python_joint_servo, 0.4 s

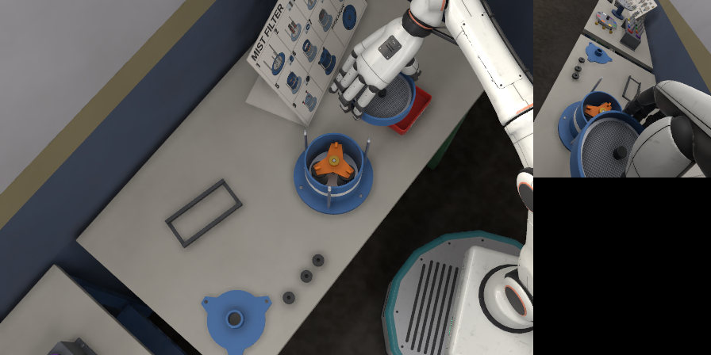R joints 48 19 64 -6 124 -136, 502 -302 1123, 0 -1 -100, 64 76 0, 136, tips 26 -22 173, 30 138 177, 5 138 176, -19 130 172, -40 156 140. Torso joints 390. Camera 474 298 2308, 18 -27 -95, -95 -29 -9
arm.servo_j([0.842, 0.336, 1.125, -0.108, 2.162, -2.374])
arm.gripper.move(0.136)
arm.move_thumb(0.026, -0.022, 0.173)
arm.move_index(0.030, 0.138, 0.177)
arm.move_middle(0.005, 0.138, 0.176)
arm.move_ring(-0.019, 0.130, 0.172)
arm.move_little(-0.040, 0.156, 0.140)
torso.move(0.390)

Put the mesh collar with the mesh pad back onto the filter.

arm.servo_j([0.718, 0.367, 1.081, -0.170, 2.267, -2.497])
arm.gripper.move(0.123)
arm.move_thumb(0.023, -0.003, 0.178)
arm.move_index(0.030, 0.129, 0.178)
arm.move_middle(0.005, 0.129, 0.176)
arm.move_ring(-0.017, 0.120, 0.172)
arm.move_little(-0.040, 0.158, 0.138)
